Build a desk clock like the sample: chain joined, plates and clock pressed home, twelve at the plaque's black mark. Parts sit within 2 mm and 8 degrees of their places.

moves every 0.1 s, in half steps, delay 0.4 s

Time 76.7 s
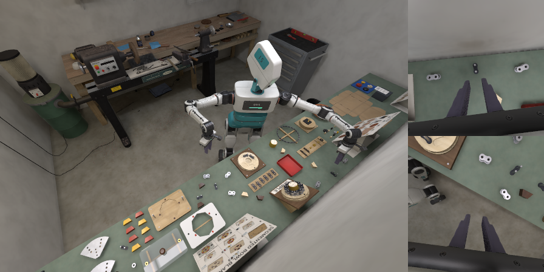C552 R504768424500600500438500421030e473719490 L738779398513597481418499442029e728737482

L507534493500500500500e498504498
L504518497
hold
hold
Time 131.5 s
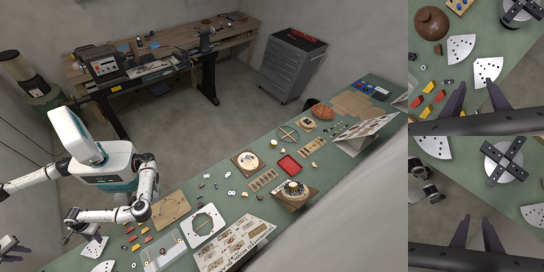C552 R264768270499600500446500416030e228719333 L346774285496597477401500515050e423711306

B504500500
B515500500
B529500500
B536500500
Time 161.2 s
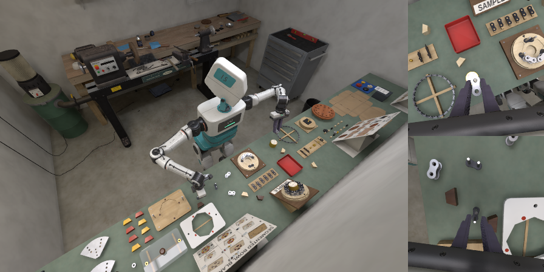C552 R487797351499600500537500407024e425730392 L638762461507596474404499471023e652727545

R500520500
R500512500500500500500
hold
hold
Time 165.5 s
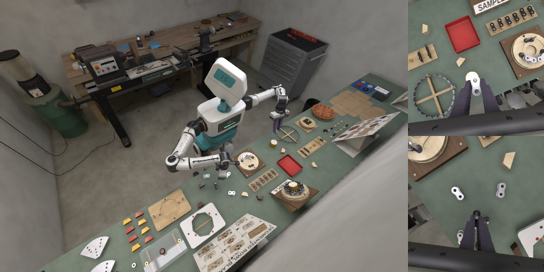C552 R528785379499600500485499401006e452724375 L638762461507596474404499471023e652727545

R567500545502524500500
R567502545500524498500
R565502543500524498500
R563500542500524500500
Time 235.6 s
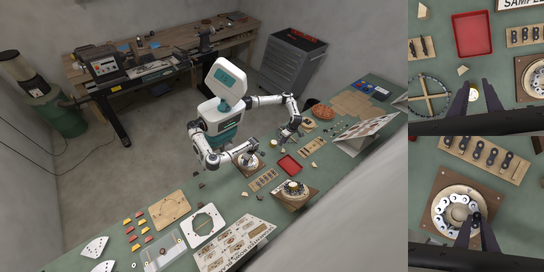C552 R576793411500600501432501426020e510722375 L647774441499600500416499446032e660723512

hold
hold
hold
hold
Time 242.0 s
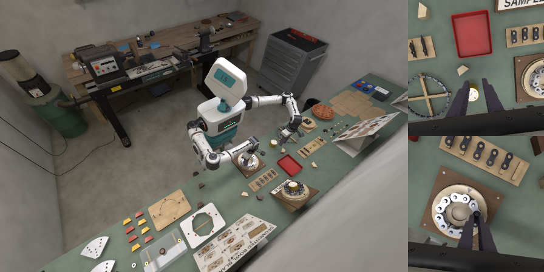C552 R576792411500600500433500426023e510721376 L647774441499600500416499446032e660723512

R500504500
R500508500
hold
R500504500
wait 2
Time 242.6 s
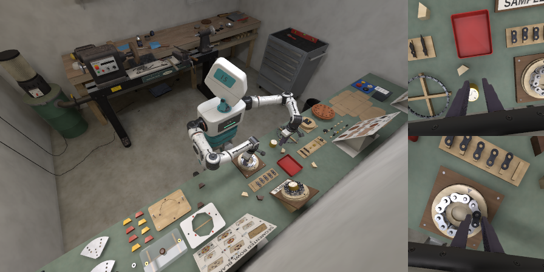C552 R576793411500600500433500426027e510721376 L647774441499600500416499446032e660723512

hold
R500500500500500500494
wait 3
R500500500500500500494
hold
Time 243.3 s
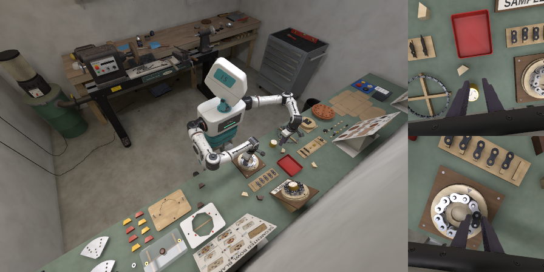C552 R576793411500600500433500426027e510722376 L647774441499600500416499446032e660723512

R500500500500500500494
hold
hold
hold
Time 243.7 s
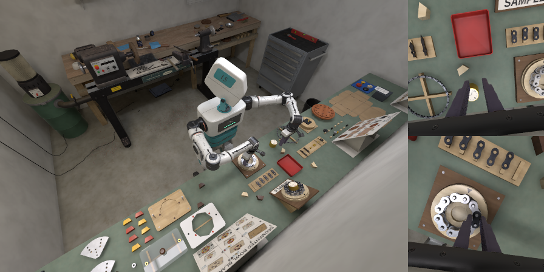C552 R576793411500600500433500426020e510722376 L647774441499600500416499446032e660723512

hold
hold
R500498500
R500496500
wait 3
R500500500
R500502502
hold
R500502500
hold
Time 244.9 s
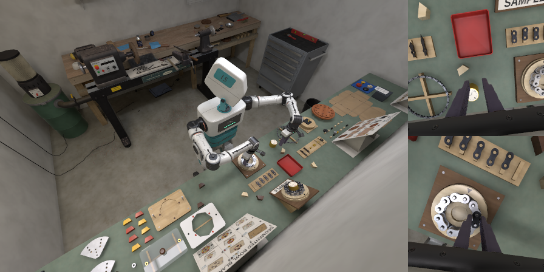C552 R576793411500600500433500426020e510721376 L647774441499600500416499446032e660723512

hold
R500502500500500500515
R500502500500500500510
hold
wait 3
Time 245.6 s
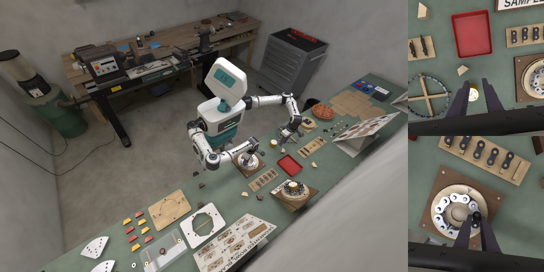C552 R576793411500600500433500426020e510722376 L647774441499600500416499446032e660723512

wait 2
R501484496
R505468491500502500500
R511464478500506500500
R519468465500508500500
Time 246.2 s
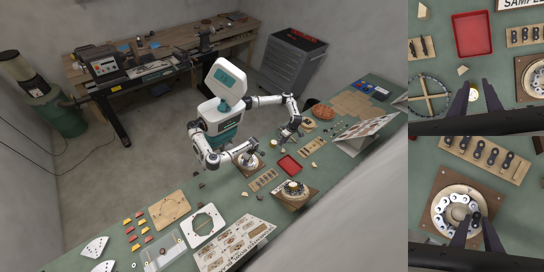C552 R576794411500600500433500426030e510722376 L647774441499600500416499446032e660723512

R529480447500510500500
R535492434500514500500
R538500426500516500500
R541502421500516500500e520500509
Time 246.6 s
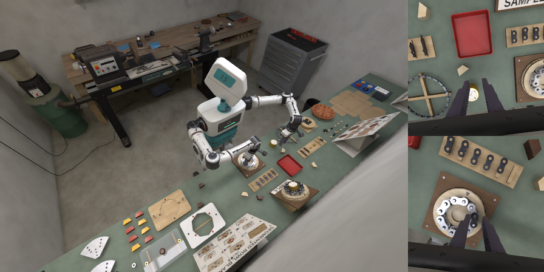C552 R578786406500600500430500428030e510719376 L647774441499600500416499446032e660723512

R541504419498516500500
R540506424498516498500
R533516433498514498500
R528528443498510498500
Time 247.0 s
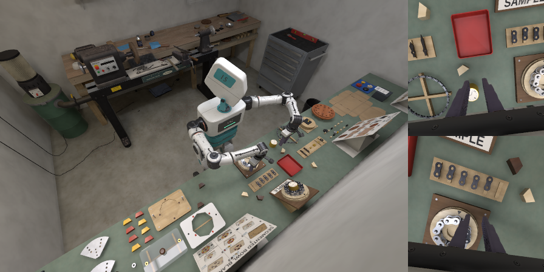C552 R586786391499600501423500437030e513720377 L647774441499600500416499446032e660723512

R521544463498506498500
R513550480498504498500
R505546491
R503534495
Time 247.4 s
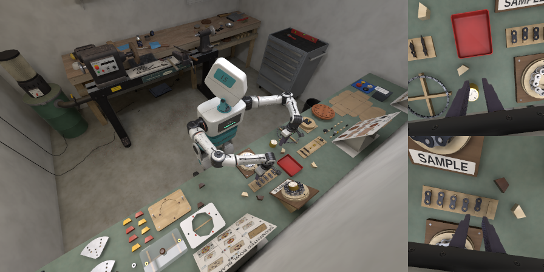C552 R594789376499600501417500445030e519723380 L647774441499600500416499446032e660723512

R502518498
hold
hold
R500506500
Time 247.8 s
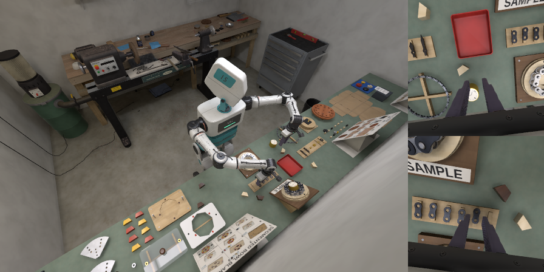C552 R595798373500600500416500446030e521727381 L647774441499600500416499446032e660723512

R500512500e502498500
R500514500 Le500498502
R500512502
R498512502
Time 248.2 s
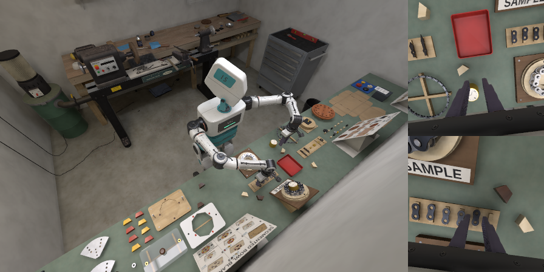C552 R596800373500600500416500446030e521729381 L647774441499600500416499446032e660723512

R500504498
R500504498
R500502500
hold
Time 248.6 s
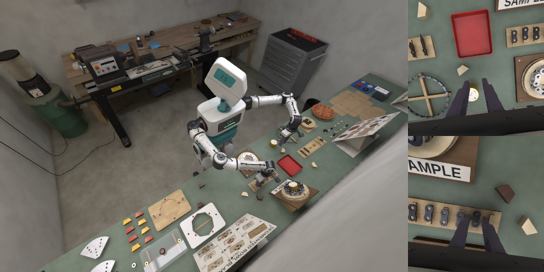C552 R596802373500600500416500446030e521730381 L647774441499600500416499446032e660723513

hold
hold
R500500500500500500470
hold
hold
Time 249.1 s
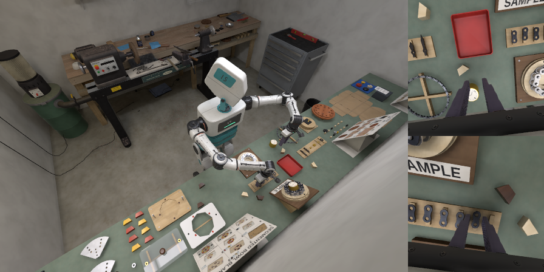C552 R595803373500600500416500446030e521730381 L647774441499600500416499446032e660723512

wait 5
R500498500
R500494500
R500488500
R500484500
R500482500
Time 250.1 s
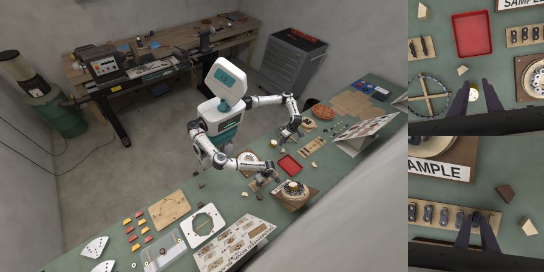C552 R595803373500600500416500446020e521730381 L647774441499600500416499446032e660723512

R500484500
R500490500
hold
hold
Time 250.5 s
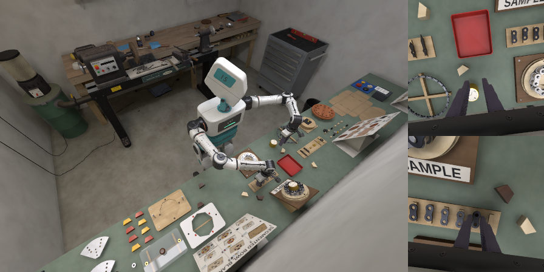C552 R595800373500600500416500446020e521729381 L647774441499600500416499446032e660723512

hold
R500486500e504486501
R500470500e502478502
R500456502500498500500e500476502
R499454504500496500500e500476502
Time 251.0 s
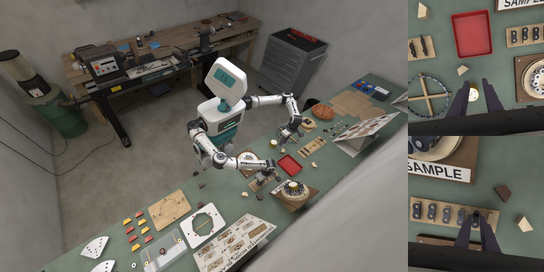C552 R595799373500600500416500446020e521728381 L647774441499600500416499446032e660723512

R497460510500488500500
R497472519500480502500
R495484525500474502500
R492494531500468500500
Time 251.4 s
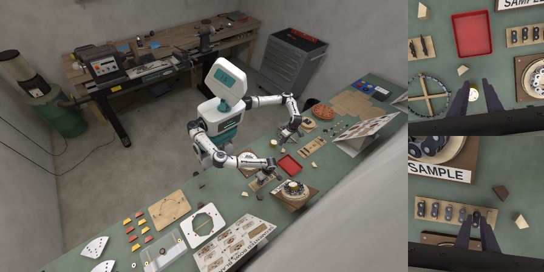C552 R595792373500600500416500445020e521723381 L647774441499600500416499446032e660723512

R490498532502466500500
R492498531502466500500
R493498533500466502500
R493498533500466502500
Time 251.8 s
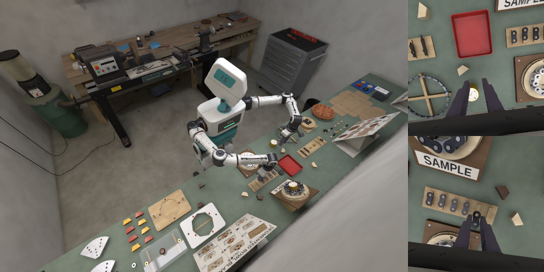C552 R595786377500600500424500435020e520721381 L647774441499600500416499446032e660723512

R493498533502466500500
R490498532502466500500e493494497
R492498531500466500500
R492498531500468500500
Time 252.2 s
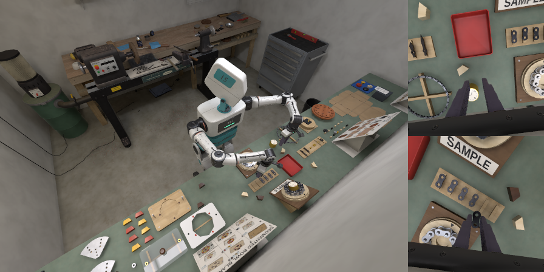C552 R593786385499600500447499415020e518721380 L647774441499600500416499446032e660723512

R492500531500468500500
R492500531500466500500
R493498533500466502500
R493498533502466502500
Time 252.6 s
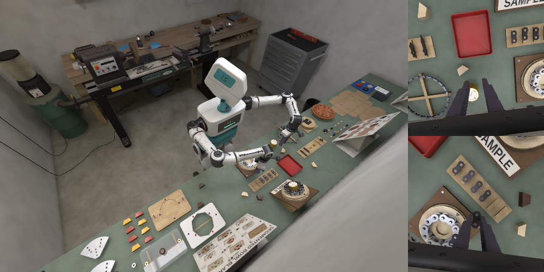C552 R591785391500600500467500405020e517720379 L647774441499600500416499446032e660723512

R492498531502466500500
R492500531500466500500
R494502529500468500500e502494502
R494508527500472500500
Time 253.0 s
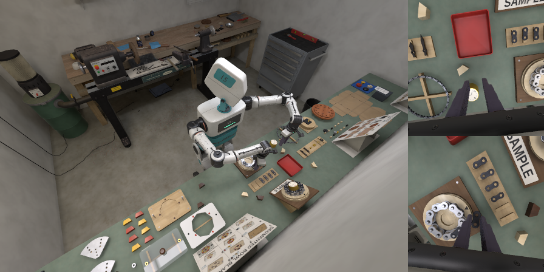C552 R589785398499600500492500400020e517720379 L647774441499600500416499446032e660723512

R495516521500480500500
R496526515500486500500
R497524507500492500500
R498520502
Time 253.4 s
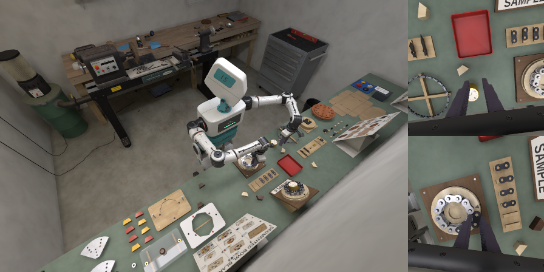C552 R588785405499600500518500402020e518720380 L647774441499600500416499446032e660723512

hold
R500504500
hold
hold
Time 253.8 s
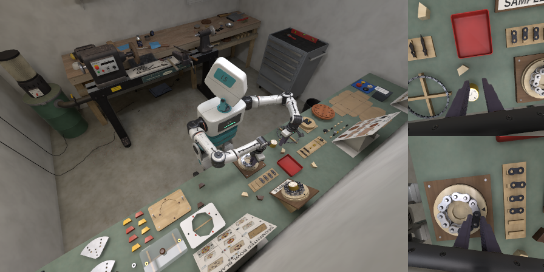C552 R587790408500600500530500405020e518723379 L647774441499600500416499446032e660723512

R500500500502498500500
R502502500
R502504500
hold
R500504500
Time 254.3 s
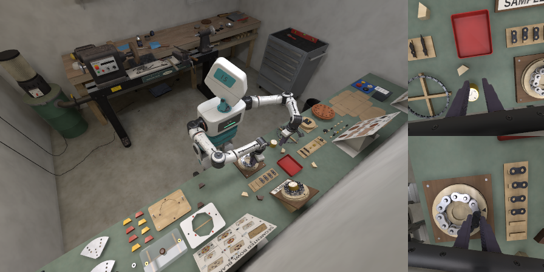C552 R587791408500600500530500405020e518723379 L647774441499600500416499446032e660723512

R500504500
R500504500
R500504500
hold
